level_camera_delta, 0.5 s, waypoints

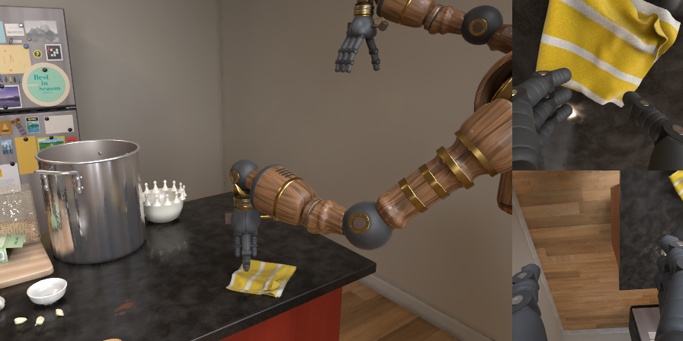R 323 54 1328, 0 100 0, -83 0 -56, 126, tips 0 -75 145, 23 74 147, 0 74 147, -23 74 147. L -29 536 999, 0 100 0, 5 0 -100, 56, tips 0 37 145, 23 -36 147, 0 -37 147, -23 -36 147. Camera 1514, 0 28 96, 100 0 0

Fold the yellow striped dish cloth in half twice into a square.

R500500500 L525499500500464499520t500510500i500490500m500491500r500489500
